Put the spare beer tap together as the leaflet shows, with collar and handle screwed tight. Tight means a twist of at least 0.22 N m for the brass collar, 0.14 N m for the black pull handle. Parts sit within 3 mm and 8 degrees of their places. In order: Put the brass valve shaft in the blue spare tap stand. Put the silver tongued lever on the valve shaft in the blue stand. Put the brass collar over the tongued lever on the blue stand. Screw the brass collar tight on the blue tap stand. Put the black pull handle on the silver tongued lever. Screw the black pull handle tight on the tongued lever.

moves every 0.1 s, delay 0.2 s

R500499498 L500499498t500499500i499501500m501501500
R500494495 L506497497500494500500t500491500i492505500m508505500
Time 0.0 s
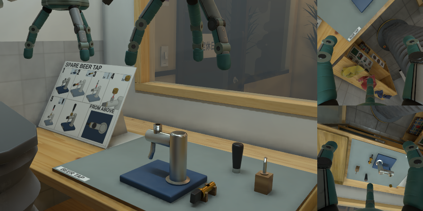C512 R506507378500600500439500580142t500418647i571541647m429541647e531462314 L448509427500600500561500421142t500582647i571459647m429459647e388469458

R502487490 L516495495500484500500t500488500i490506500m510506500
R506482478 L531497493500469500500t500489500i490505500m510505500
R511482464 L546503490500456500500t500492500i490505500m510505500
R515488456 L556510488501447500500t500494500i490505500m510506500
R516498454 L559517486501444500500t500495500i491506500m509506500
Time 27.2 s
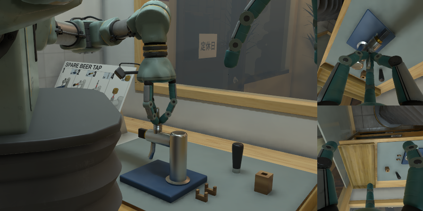C512 R540506351500600500470500596142t500418647i571541647m429541647e539462282 L497550447505600492453509588004t500509646i511494647m493495647e441501497

Lt500500498i495503495m504503495
Lt500515501i509494499m489494499
L499497499500499500500t500525501i519489500m478488500
L499486499500497500500t500524501i521488501m476487501
L500473500500493501500i514492501m484491501
L500459506500489501500m493496500
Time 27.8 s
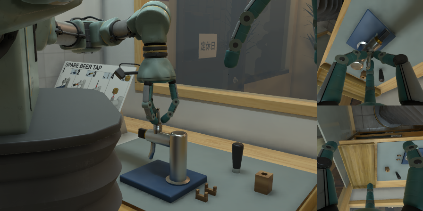C512 R540506351500600500470500596142t500418647i571541647m429541647e539462282 L497550447505600492453509588024t500522647i517490646m484491646e441501497

L501452515501486502500
L502460532501484502500
L504475548501483502500
L504494560500483502500
L504506565501483502500
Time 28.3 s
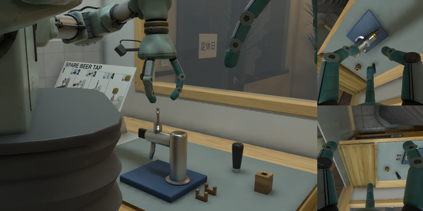C512 R540506351500600500470500596142t500418647i571541647m429541647e539462282 L497534452504600494439508579056t500536646i531482647m469482647e441494497

L504513564501483502500
L504517562502483501500
L503521559502483501500
L503525558502483501500
L503528557502482501500
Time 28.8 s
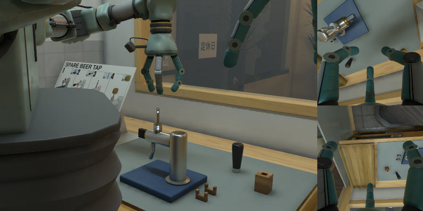C512 R540506351500600500470500596142t500418647i571541647m429541647e539462282 L499536480503600494420505560056t500536646i531482647m469482647e431493498

L504530557502482501500
L505533554502483501500
L505535552502483501500
L505539549502483501500
L504542546502483501500
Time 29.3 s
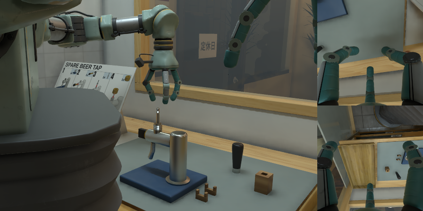C512 R540506351500600500470500596142t500418647i571541647m429541647e539462282 L501549506502600497407503537056t500536646i531482647m469482647e430497498

L503544539502484501500
L502544532502485500500
L502538520502488500500
L502530510502491500500
L501518502501494500500
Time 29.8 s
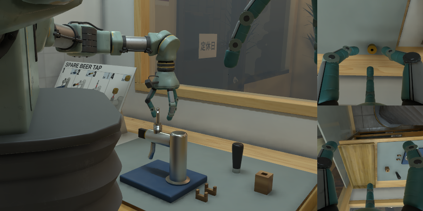C512 R540506351500600500470500596142t500418647i571541647m429541647e539462282 L503568526500600498401500513056t500536646i531482647m469482647e438504497

hold
hold
hold
hold
hold
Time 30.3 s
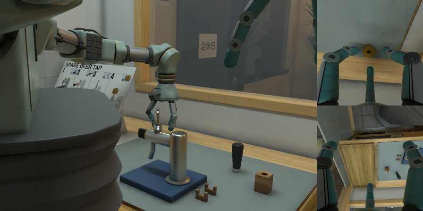C512 R540506351500600500470500596142t500418647i571541647m429541647e539462282 L503577529500600499400500504056t500536646i531482647m469482647e441509495

hold
L501506499t500499500i498501500m502501500
L502515499t500496499i494503498m506503498
L502521498t500497500i497502500m503502500
L502521499t500498500i497502500m503501500
L501517499t500495499i493504498m506504498
L500511499t500499500i499501500m501501500
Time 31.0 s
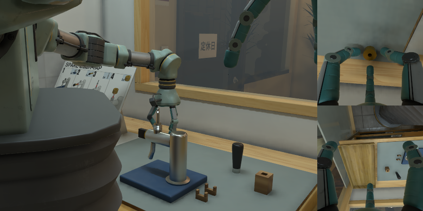C512 R540506351500600500470500596142t500418647i571541647m429541647e539462282 L504583529500600499400500504048t500533646i527484646m472484646e443511494

L499505498t500496499i495503498m505503498
Lt500501501i504498501m497498501
Lm497498501
hold
hold
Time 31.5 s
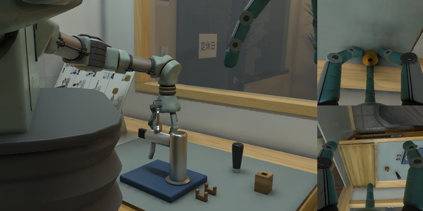C512 R540506351500600500470500596142t500418647i571541647m429541647e539462282 L504587529500600499400500504042t500531646i524486645m475486645e445514493

Lt500496500i497501500m503501500
L499499499t500488500i490505500m510505500
Lt500488500
Lt500498499i498501499m502502499
Lt500494497i492505496m507505496
Lt500488494i485509492m515509492
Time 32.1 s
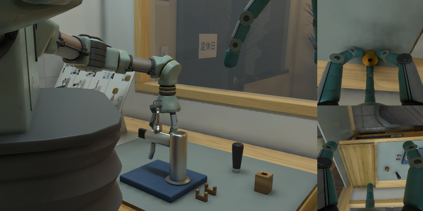C512 R540506351500600500471500596142t500418647i571541647m429541647e539462282 L504587529500600499400500504031t500523647i520488646m480488646e445514493

Lt500485493i482511490m518510490
L499497498i483510491m517509491
L499493498t500489495i486508493m513508494
L499487499m512508494
L500480499
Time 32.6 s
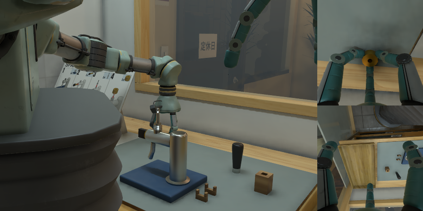C512 R540506351500600500470500596142t500418647i571541647m429541647e539462282 L504587529500600499400500504027t500521645i519489645m482489645e445514493

L500474498
L500473497i485509493m514509493
L500475497t500487494i483510491m516510492
L499484498t500485493i481511489m518511490
Lt500484492i480512488m519512489
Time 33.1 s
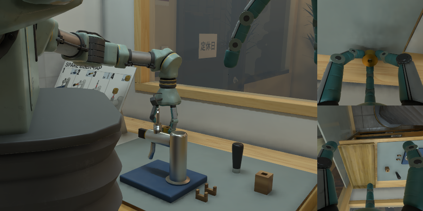C512 R540506351500600500470500596142t500418647i571541647m429541647e539462282 L505580529500600500400500504027t500521645i519489645m481489645e443510495

hold
hold
L499489491501503500500e498492502
L498479481501505500500
L496469466500508500500
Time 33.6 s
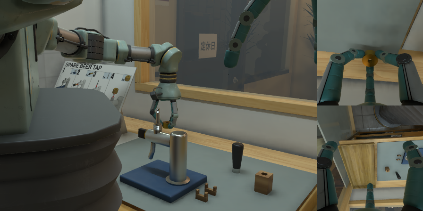C512 R540506351500600500471500596142t500418647i571541647m429541647e539462282 L505576529500600499400500504027t500521645i519489645m481489645e443508495

L493465454500510500500
L492464445500511500500
L493464441499512500500
L493465439499512500500
L494467438499512500500
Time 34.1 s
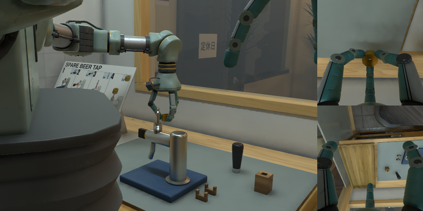C512 R540506351500600500470500596142t500418647i571541647m429541647e539462282 L503565514500600501401500516027t500521645i519489645m481489645e434502497

L493469437499512500500
L494470437499512500500
L493471436500512500500
L493472435500512500500
L493473435499513501500
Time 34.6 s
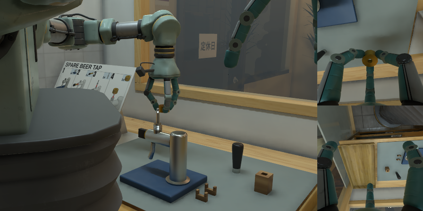C512 R540506351500600500470500596142t500418647i571541647m429541647e539462282 L501551488500600500406500533027t500521645i519489645m481489645e431498498

L494474436499513501500
L494477439499512501500
L494481443500510500500
L494489454500508500500
L495496465499506500500
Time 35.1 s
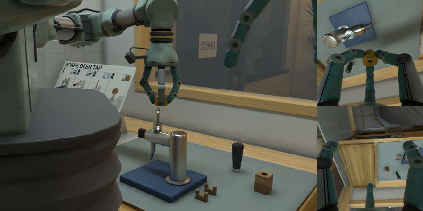C512 R540506351500600500470500596142t500418647i571541647m429541647e539462282 L498540460500600500414500550027t500521645i519489645m481489645e440495497

L497499480499504500500
L498499490
hold
hold
hold
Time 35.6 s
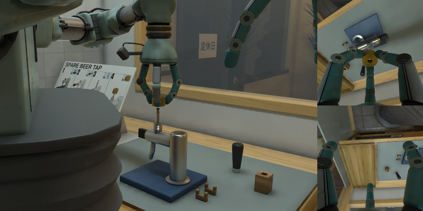C512 R540506351500600500470500596142t500418647i571541647m429541647e539462282 L497538447500600500418500558027t500521645i519489645m481489645e449496495

L499503500
L499508500
L499512500
L499513499
L499514499
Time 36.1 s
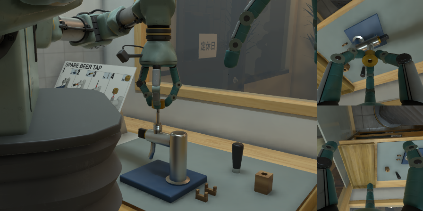C512 R540506351500600500470500596142t500418647i571541647m429541647e539462282 L497540447500600500418500558027t500521645i519489645m481489645e448497495

L499513500
L499509500
hold
hold
hold
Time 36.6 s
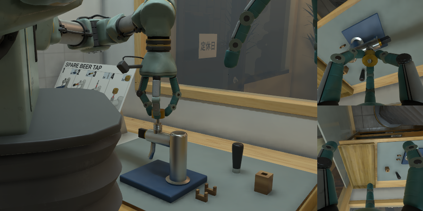C512 R540506351500600500471500596142t500418647i571541647m429541647e539462282 L497546447500600500418500558027t500521645i519489645m481489645e447500495

L499505498
L498511498t500485493m520510489
L498515498
L498518499
L499512500
L499506499500502500500
